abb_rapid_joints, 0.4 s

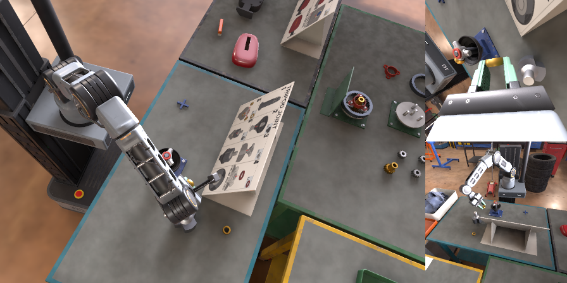R joints 34 44 76 25 83 -98, 508 -207 173, -6 54 -84, 82 -45 -35, 29. Torso joints 524. Base. Camera 582 -511 1150, -3 44 -90, 97 24 9
MoveAbsJ [33.8,44.0,76.0,24.5,83.2,-98.3], vmax, fine, tool0;
g_MoveTo 28.7;
Set_torso [524.3];
Set_base [0.0,0.0,0.0];

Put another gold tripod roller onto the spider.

MoveAbsJ [31.9,44.2,75.9,20.4,85.3,-112.9], vmax, fine, tool0;
g_MoveTo 0.0;
Set_base [0.1,0.0,0.0];
